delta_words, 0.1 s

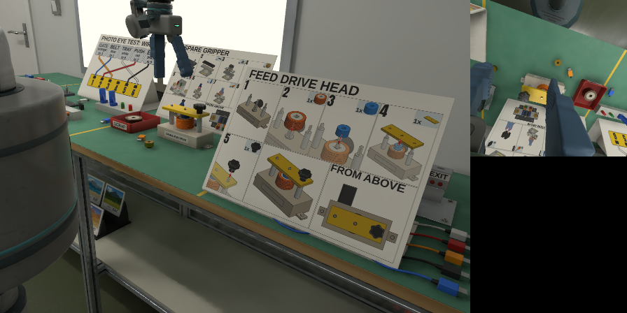R -191 147 946, 0 100 0, -81 0 59, 86. Base. Camera 364, 2 37 93, 100 -6 0

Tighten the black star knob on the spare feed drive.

R left 9 up 3 near 8 ccw 9 B500500500
